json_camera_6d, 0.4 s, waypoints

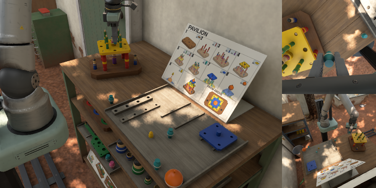R -115 -251 1078, -1 81 59, -1 59 -81, 23. Base. Camera 1533, 0 -81 -59
{"arm": {"position": [-0.115, -0.251, 1.078], "rotation": [1.000, 0.012, -0.007, -0.013, 0.588, -0.809], "gripper": 0.023}, "base": [0.000, 0.000, 0.000]}

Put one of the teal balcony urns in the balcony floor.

{"arm": {"position": [-0.085, -0.341, 1.178], "rotation": [0.980, -0.112, 0.166, 0.200, 0.575, -0.793], "gripper": 0.019}, "base": [0.000, 0.000, 0.000]}
